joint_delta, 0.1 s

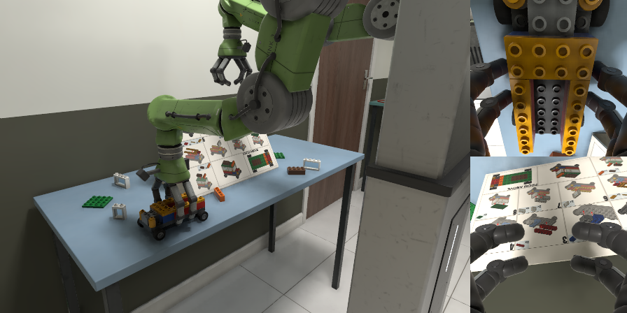R joints -8 -7 81 38 59 -147 -15, 525 -132 324, 0 0 -100, 12 99 0, 41, tips 18 -28 130, 18 28 130, -18 29 130, -18 -29 130. L joints 4 -17 20 83 148 104 -37, 375 216 35, 0 0 -100, 100 -1 0, 76, tips 19 47 146, 18 -46 147, -18 -46 147, -18 46 147. Torso joints 837. Base. Camera -237 587 413, 69 -66 -31, -69 -72 0

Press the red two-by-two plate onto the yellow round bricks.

R500500500500500500500499t500500500i500500500m500500500r500500500 L500500500500500500500507t500503500i500496500m500496500r500504500 B500500500
